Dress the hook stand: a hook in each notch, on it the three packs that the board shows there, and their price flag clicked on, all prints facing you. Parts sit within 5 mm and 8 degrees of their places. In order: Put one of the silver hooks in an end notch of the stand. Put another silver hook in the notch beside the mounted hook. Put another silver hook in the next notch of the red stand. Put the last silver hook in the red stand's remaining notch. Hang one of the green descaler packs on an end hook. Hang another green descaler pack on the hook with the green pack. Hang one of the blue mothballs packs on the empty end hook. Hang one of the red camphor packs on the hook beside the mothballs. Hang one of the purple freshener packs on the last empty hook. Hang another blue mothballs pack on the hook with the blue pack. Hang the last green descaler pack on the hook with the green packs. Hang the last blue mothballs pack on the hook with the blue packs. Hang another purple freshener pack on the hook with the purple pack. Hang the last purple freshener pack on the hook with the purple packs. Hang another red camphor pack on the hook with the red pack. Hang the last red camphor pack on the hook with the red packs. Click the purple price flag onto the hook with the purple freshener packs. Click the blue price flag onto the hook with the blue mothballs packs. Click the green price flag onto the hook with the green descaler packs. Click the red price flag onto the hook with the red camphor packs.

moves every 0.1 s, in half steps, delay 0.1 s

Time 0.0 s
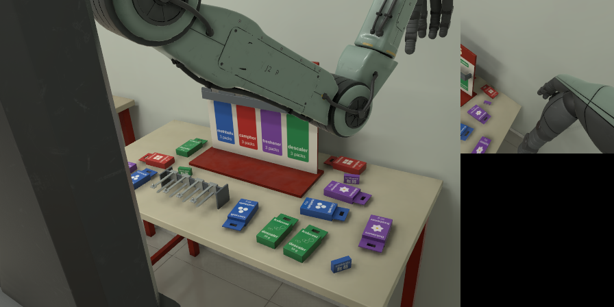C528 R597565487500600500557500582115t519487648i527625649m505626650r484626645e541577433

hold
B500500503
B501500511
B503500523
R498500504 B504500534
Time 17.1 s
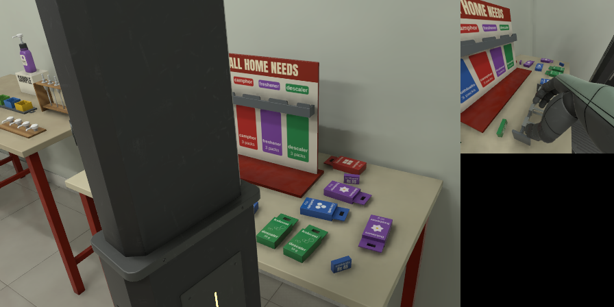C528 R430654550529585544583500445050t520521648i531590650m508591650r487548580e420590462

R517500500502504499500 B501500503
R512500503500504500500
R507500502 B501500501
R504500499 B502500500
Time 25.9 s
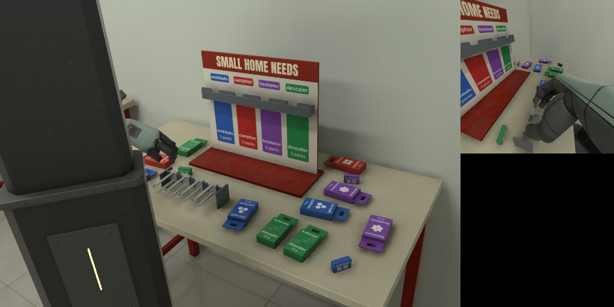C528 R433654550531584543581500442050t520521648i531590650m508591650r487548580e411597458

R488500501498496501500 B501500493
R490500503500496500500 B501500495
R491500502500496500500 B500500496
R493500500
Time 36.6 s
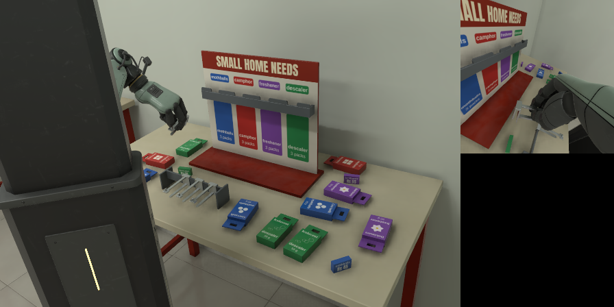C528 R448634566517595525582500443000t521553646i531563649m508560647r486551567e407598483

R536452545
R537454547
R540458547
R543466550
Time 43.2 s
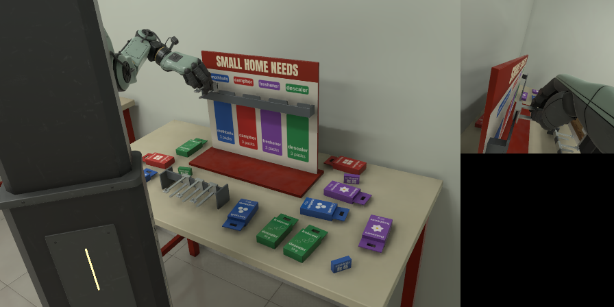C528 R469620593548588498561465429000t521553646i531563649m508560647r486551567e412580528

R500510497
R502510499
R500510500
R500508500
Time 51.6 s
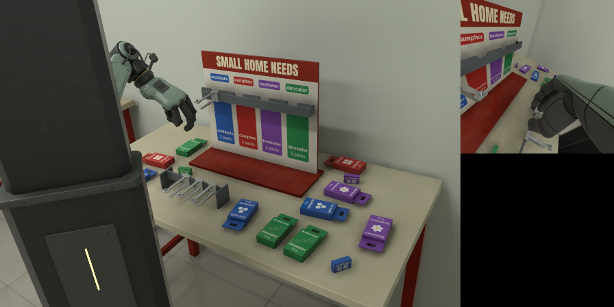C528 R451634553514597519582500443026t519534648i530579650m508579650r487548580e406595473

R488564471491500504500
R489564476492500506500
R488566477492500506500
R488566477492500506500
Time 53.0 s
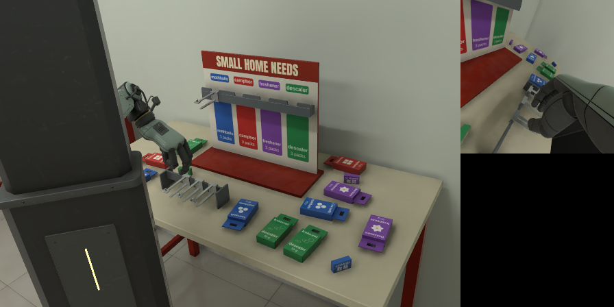C528 R444663540505600507582500443026t519534648i530579650m508579650r487548580e406594466

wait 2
Rt500501500m500499500
R498504501t500502500
R498510501t501508498i500497499m500496498r500500498
R500512500t500501500i500499500m500499500r500500501
R500510500t500503499i500499500m500498499r500500499
R499510498t501508498i499496499m500496499r500500497
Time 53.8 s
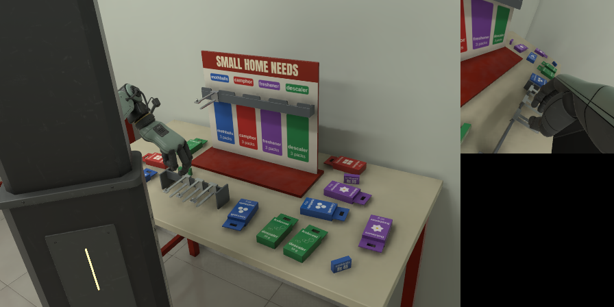C528 R444664540505600507582500443019t520539648i531577649m508576649r487548579e406594466

R499510498t500497501i500500501m500501501r500500501
R500510500r500500502
R498510501i501502501m500503501
R498512501
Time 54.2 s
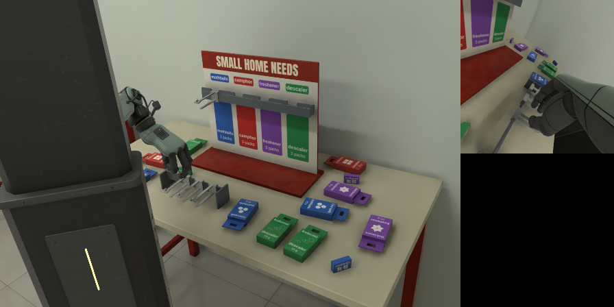C528 R444667540505600507582500443020t520537648i530577650m508576650r487548579e406594466

R500512500
R500510500
R500510500
R499510498
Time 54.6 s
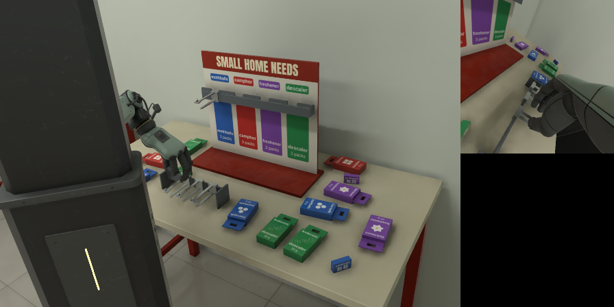C528 R444670540505600507582500442023t520535649i531577650m508577650r487548580e406594467

R498510501
R498510501
R500510500
R500512500
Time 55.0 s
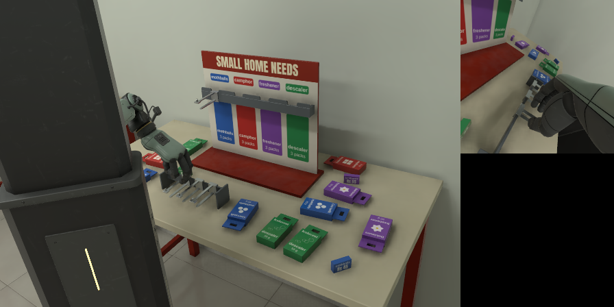C528 R444672540505600507582500443023t520535649i531577650m508577650r487548580e406595467

R498512501
R500510503
R501510502
R500510500
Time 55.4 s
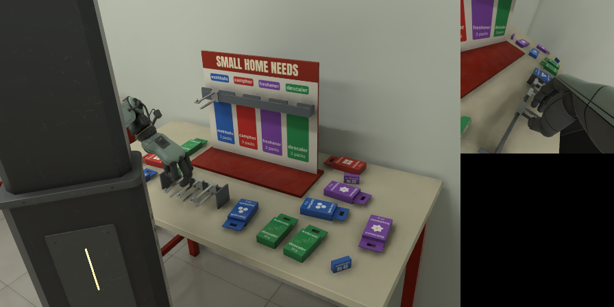C528 R444674541505600507582500443023t520535649i531577650m508577650r487548580e406595468

R500506500
hold
hold
Rt500503500i500497500m500498500
Rt500506500i500494500m500495500
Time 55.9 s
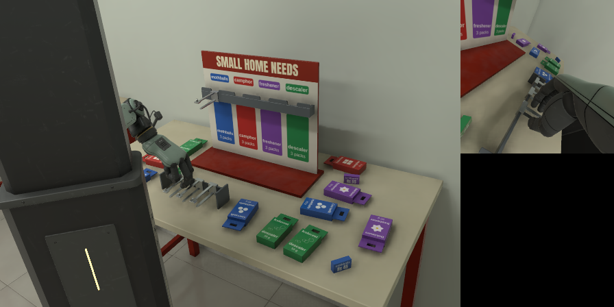C528 R444676541505600507582500443023t520535649i531577650m508577650r487548580e406595469

Ri500494500m500495500
Rt500505500i500494500m500495500
Rt500504500i500494500m500495500
Rt500504500i500494500m500495500
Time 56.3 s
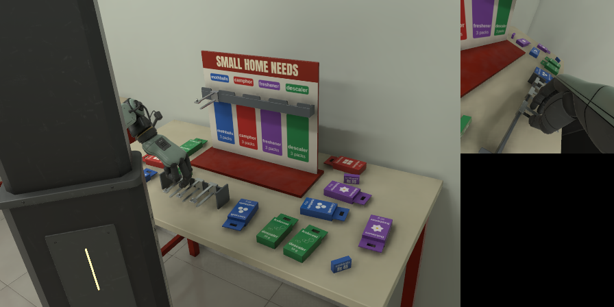C528 R444676541505600507582500443011t520541649i531570650m508572650r487548580e406595469

Rt500499500i500493500m500495500
Ri499498499m500495500
Rt500503499i499496498m500499499
Rt500509498i499496498m500499499r500500499
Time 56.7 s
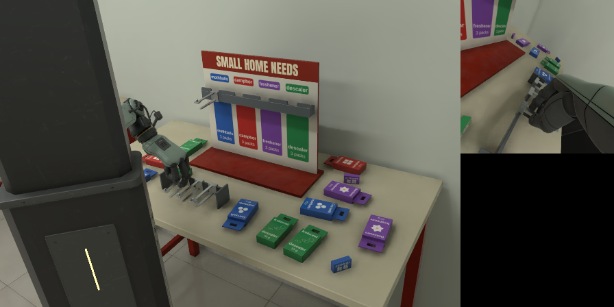C528 R444675541505600507582500442006t520541649i531565651m508566650r487548580e406595469

Rt501513496i499494498m500498498r500500496
Rt501515496i498493498m500496498
Rt501513496i498492498m499495498r500500496
Rr500500497
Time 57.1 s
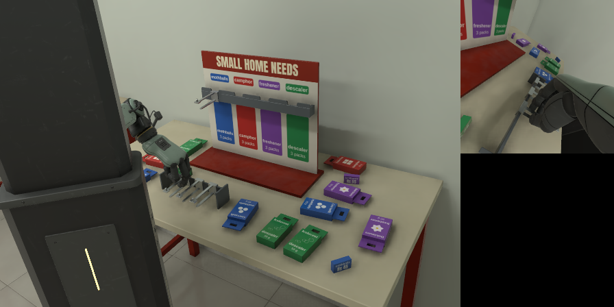C528 R444676541505600507582500442003t520543649i531566651m508566650r487549576e406595469

Rr500500497
Rr500500497
Rr500501497
hold
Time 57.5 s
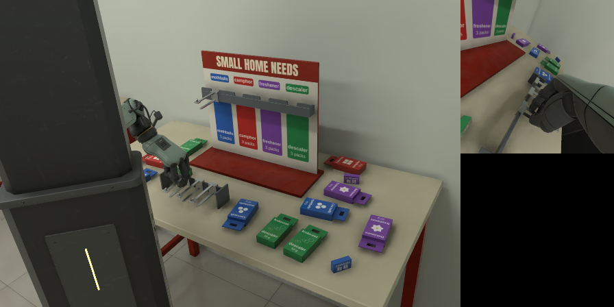C528 R444675541505600507582500442003t520543649i531565651m508566650r487549573e406595469

Rr500501497
R500496500
R500490500
R500488500i498492497r500502499
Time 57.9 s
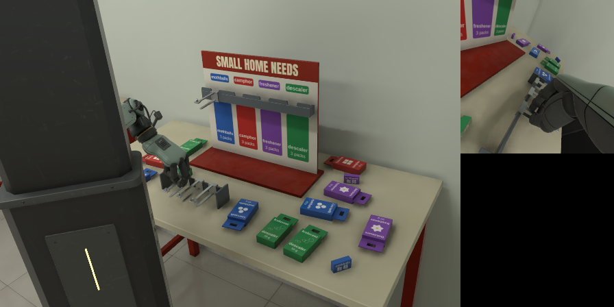C528 R444675541505600507582500442003t520543649i531565651m508566650r487550569e406595469

R500488500
R500488500
R500488500
R500488500
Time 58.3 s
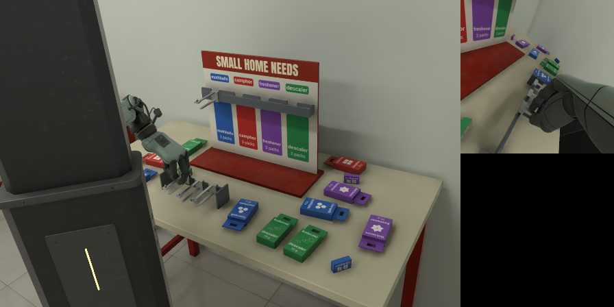C528 R444673541505600507582500442003t520543649i531565651m508566650r487552568e406595468

R498488501
R499488498
R499490498
R500490500
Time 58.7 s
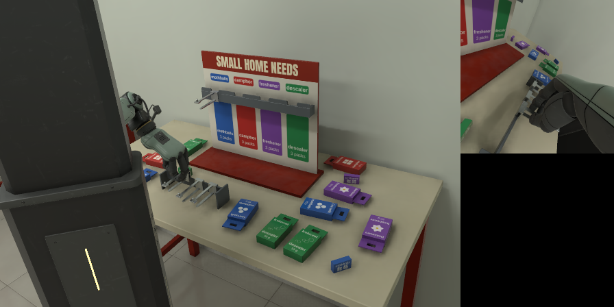C528 R444670541505600507582500442003t520543649i531565651m508566650r487552568e406595467

R500488500
R500488500
R500490500
R500488500
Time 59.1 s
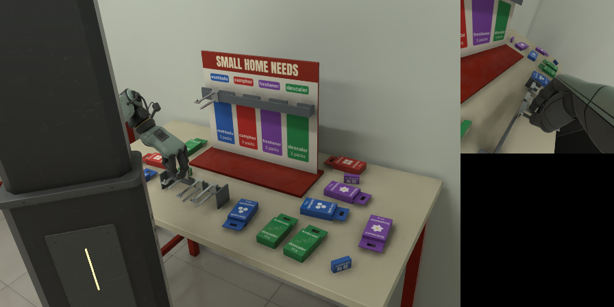C528 R444668541505600507582500443003t519543649i531565651m508566650r487552568e406594467

hold
hold
R504484502502500499500
R509466506503500498500
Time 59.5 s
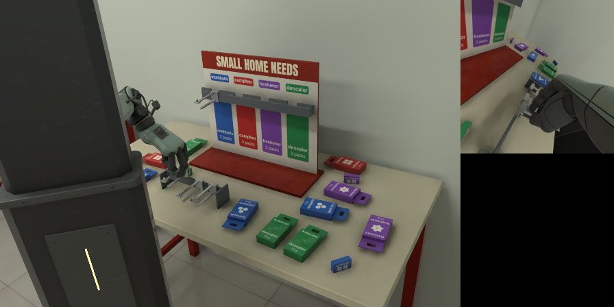C528 R444666541505600507582500443003t519543649i531565651m508566650r487552568e406594467

R514452509503500498500
R520442510505500496500
R524438512505500496500
R528438514505500496500
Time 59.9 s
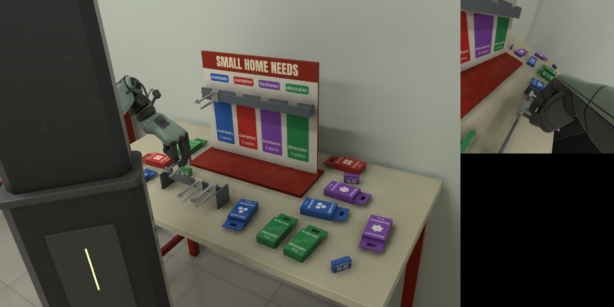C528 R447656543507599510582500443003t519543649i531565651m508566650r487552568e405594466

R533440518505500496500
R537442520504500495500
R542444523504500495500
R545448524503500498500
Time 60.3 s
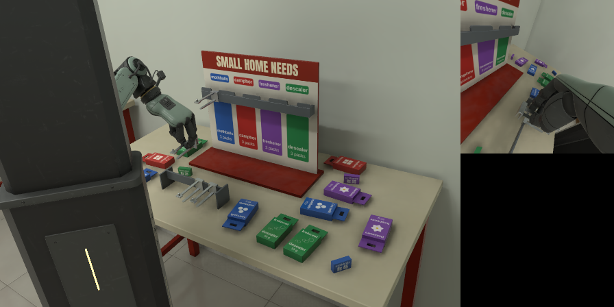C528 R454643546509599514582500443003t519543649i531565651m508566650r487552568e405595469

R547450522503500498500
R547452522504500495500
R545452526
R546456531
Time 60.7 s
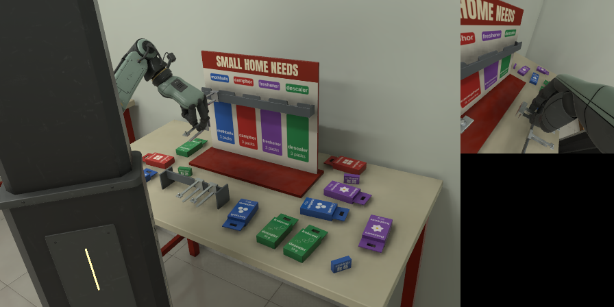C528 R465631552511598517582500443003t519543649i531565651m508566650r487552568e407595476

R546458538500500500500
R545462544497500502500
R546472548494500502500
R545480554492502503500
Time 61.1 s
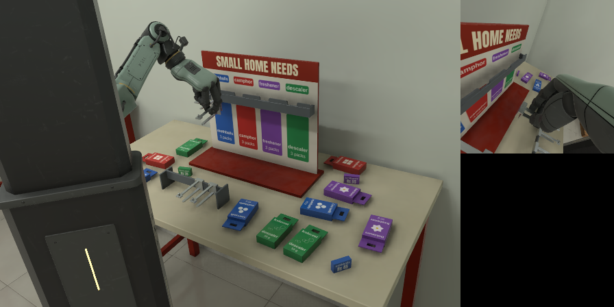C528 R475622560511598516582500443003t519543649i531565651m508566650r487552568e412594489

R543480558492502506500
R539480556492500506500
R534484545494500505500
R524486532497500502500
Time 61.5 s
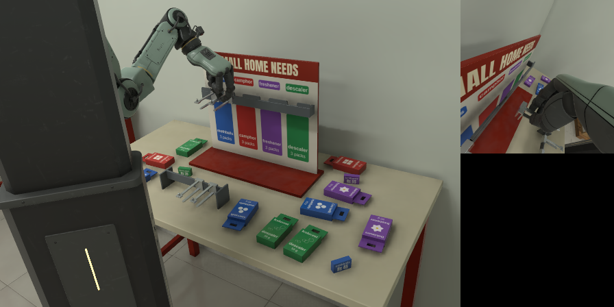C528 R485618572506599509582500442003t519543649i531565651m508566650r487552568e420589506

R511492514
R502496503500500500500
hold
hold
